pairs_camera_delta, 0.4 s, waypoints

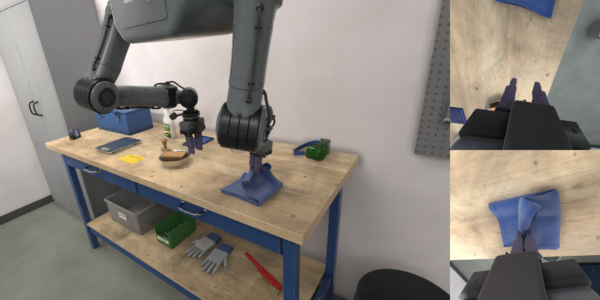R 109 70 1000, -4 89 45, 78 32 -55, 7. L -119 -5 1106, 8 93 37, -62 34 -71, 35. Base. Camera 528, -8 -93 -37

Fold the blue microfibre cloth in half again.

R: position x=-27 y=+16 z=+32 rotation rx=+0.7 ry=-0.3 rz=+0.4 grip=-1 | L: position x=+0 y=+0 z=+0 | base forward=+0 left=+0 turn_left=+0.0
